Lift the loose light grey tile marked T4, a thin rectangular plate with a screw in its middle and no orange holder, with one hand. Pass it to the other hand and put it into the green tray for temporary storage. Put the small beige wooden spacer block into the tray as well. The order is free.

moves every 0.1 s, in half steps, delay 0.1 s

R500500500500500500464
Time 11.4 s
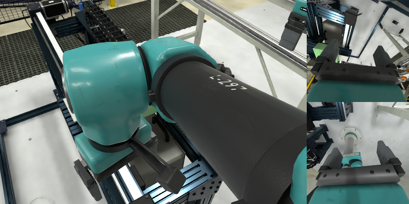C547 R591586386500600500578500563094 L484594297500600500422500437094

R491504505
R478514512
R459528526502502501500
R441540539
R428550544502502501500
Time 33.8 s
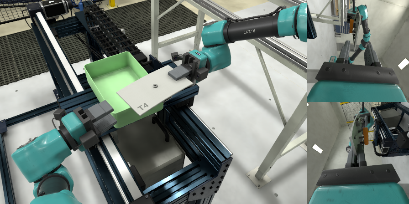C547 R511616382422494437495600496004 L467617348577493563495400496040

L463504468
L477502482
hold
hold
L502500501
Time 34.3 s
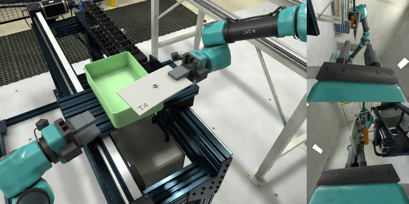C547 R511616382422494437495600496004 L462618343578493563495400495040

hold
R497498503500504500500
R491498507501508498500
R483498510500516496500
R472500517499526493500
R466500521500532489500
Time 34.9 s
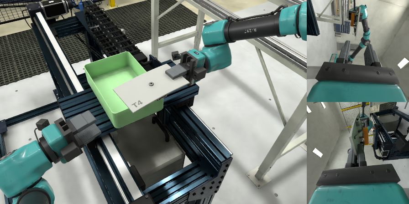C547 R507616385415497447498600496004 L462618343578493563495400495040

R465502522501534487500
R466500521501534487500
R465500522499534487500
R464502524499536487500
R464504524502536486500
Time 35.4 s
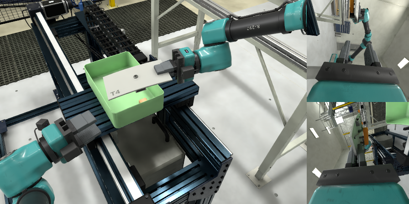C547 R497616391403509478510599495004 L462618343578493563495400495040

R465502522502534486500
R464502524502534486500
R464504524502534486500
R464506524502534486500
R464504524501534487500
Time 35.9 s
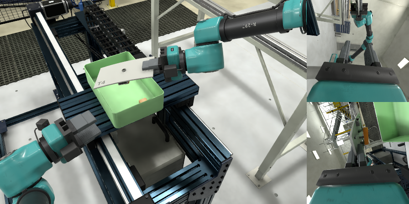C547 R488618398403523509522597491004 L462618343578493563495400495040

R463504526499536487500
R464506524500534485500
R462510524500534485500
R468506519500530489500
R479502515500520494500
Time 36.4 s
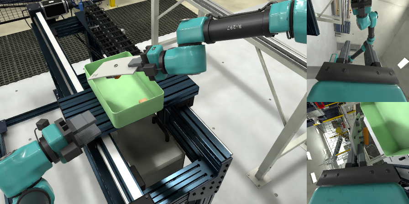C547 R479620404415536538531593482004 L462618343577493563495400495040

R485502509502512496500
R490506504499508497500
R491502507501510498500
R489496511503510499500
R487496510501510498500
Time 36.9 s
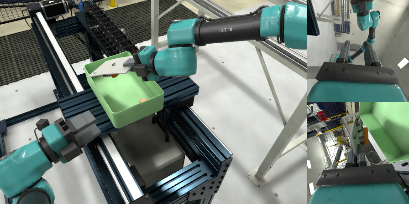C547 R476621406420538546532592480004 L462618343578493563495400495040

R485500511501516498500
R475504520500526496500
R467506523500534494500
R468510526500536494500
R469506522499536497500
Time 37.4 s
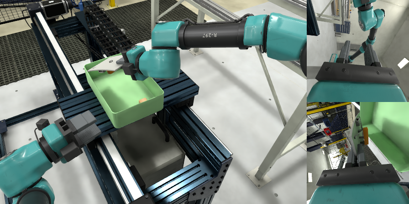C547 R469623411436542564531591471004 L462618343577493563495400495040

R471510523498536499500
R474508517499532502500
R482508512499522502500
R489504506501514503500
hold
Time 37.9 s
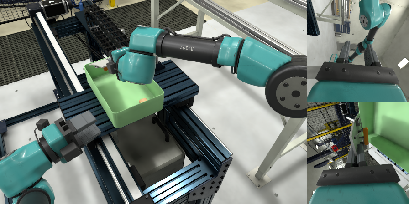C547 R464625415454544577522590462004 L462618343578493563495400495040

hold
R499498502500500500500
hold
hold
R499514502
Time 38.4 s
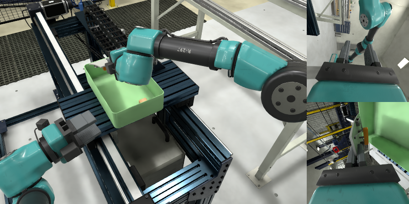C547 R463625415455544578522590462004 L462618343578493563495400495040

R498532504
R498556506
R497570507
R497574507
R498564506
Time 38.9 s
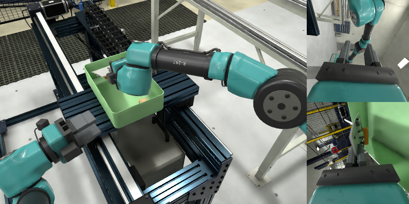C547 R463640417455544577522590462004 L462618343578493563495400495040

R499546502
R500534500
R498520499
R498512499
hold
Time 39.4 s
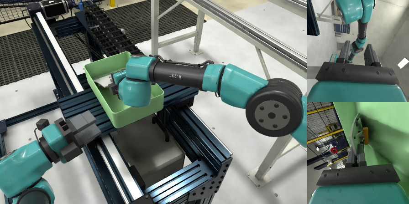C547 R463649417455544578522590462004 L462618343578493563495400495040

R500500500
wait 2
R500500500500500500540
R500500500500500500540
R500500500500500500540
R500500500500500500540
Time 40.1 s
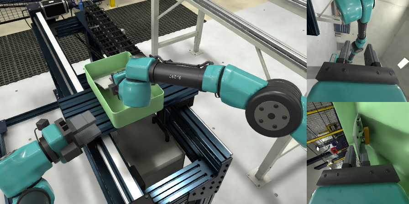C547 R463649417455544578522590462023 L462618343578493563495400495040

R500500500500500500540
R500500500500500500540
R500500500500500500540
R500500500500500500540
R500500500500500500535
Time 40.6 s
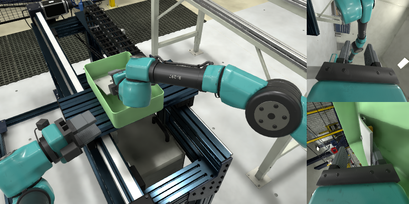C547 R463649417455544578522590463068 L462618343578493563495400495040

hold
hold
hold
hold
hold
R501500498
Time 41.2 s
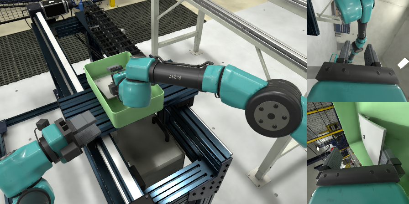C547 R463649417454544578522590463094 L462618343578493563495400495040

R501504498
R502504494498500499500
R507504488494500498500
R512496481488500493500
R518490473479500487500
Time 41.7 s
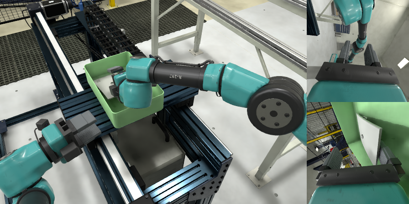C547 R464650415456548576524588458094 L462618343578493563495400495040

R519470469479500487500
R519448469484500491500
R521432465491500494500
R527422459
R533428451498500499500
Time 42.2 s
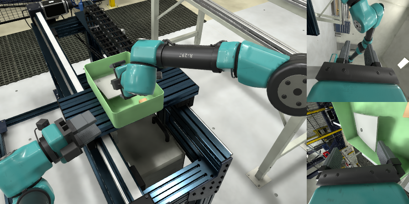C547 R470635405460559569530580449094 L462618343578493563495400495040

R536432443
R532446444
R526464452
R519478469
R508492486
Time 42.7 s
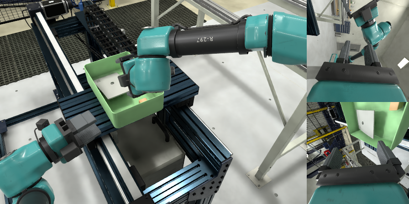C547 R478622392459560569530580449094 L462618343578493563495400495040

hold
hold
hold
hold
hold
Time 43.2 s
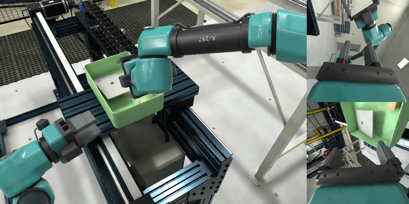C547 R478622392460560569530580448094 L462618343578493563495400495040

hold
hold
hold
hold
hold
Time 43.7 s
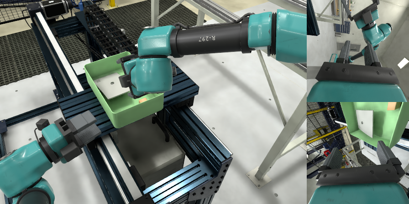C547 R478622392460560569530580448094 L462618343578493563495400495040

done
